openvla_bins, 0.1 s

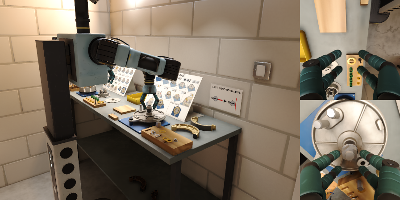R -3 38 1340, 1 98 20, 100 -2 8, 37, tips 18 -26 131, 19 27 131, -19 26 131, -19 -26 131. L -301 -127 1555, -1 96 29, -81 16 -57, 32, tips 19 24 131, 19 -24 131, -19 -24 131, -19 23 131. Base. Camera 527, 0 -96 -29

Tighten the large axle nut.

128 128 128 128 128 128 84 128 128 128 128 128 128 128 128 128 128 128 128 128 128 128 128 128 128 72 128 128 128 128 128 128 128 128 128 128 128 128 128 128 128
